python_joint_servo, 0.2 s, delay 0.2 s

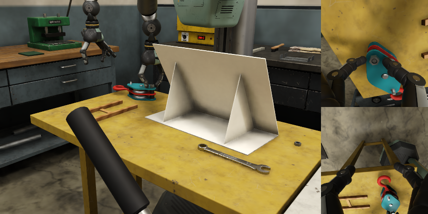R joints 109 55 -122 116 -70 2 -50, 461 -299 1002, 0 0 -100, -94 -33 0, 72, tips 0 -46 145, 23 103 129, 0 44 147, -23 102 129. L joints 91 1 -113 121 -70 -11 28, 296 -25 932, 0 0 -100, 100 0 0, 29, tips 0 24 145, 23 -102 129, 0 -22 147, -23 -102 129. Torso joints 835. Base. Camera 864 1139 1263, -44 -84 -32, -89 46 0
right.servo_j([1.900, 0.952, -2.130, 2.024, -1.230, 0.042, -0.881])
right.gripper.move(0.072)
right.move_thumb(0.000, -0.046, 0.145)
right.move_index(0.023, 0.103, 0.129)
right.move_middle(0.000, 0.044, 0.147)
right.move_ring(-0.023, 0.102, 0.129)
left.servo_j([1.585, 0.009, -1.966, 2.107, -1.216, -0.190, 0.490])
left.gripper.move(0.029)
left.move_thumb(0.000, 0.024, 0.145)
left.move_index(0.023, -0.102, 0.129)
left.move_middle(0.000, -0.022, 0.147)
left.move_ring(-0.023, -0.102, 0.129)
torso.move(0.835)
base.move(0.000, 0.000, 0.000)

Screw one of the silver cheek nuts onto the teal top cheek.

right.servo_j([1.895, 0.949, -2.136, 2.021, -1.221, 0.037, -0.882])
right.move_index(0.023, 0.102, 0.129)
right.move_ring(-0.023, 0.103, 0.130)
left.servo_j([1.564, 0.010, -1.961, 2.097, -1.233, -0.204, 1.343])
left.gripper.move(0.028)
left.move_middle(0.000, -0.022, 0.146)
torso.move(0.839)
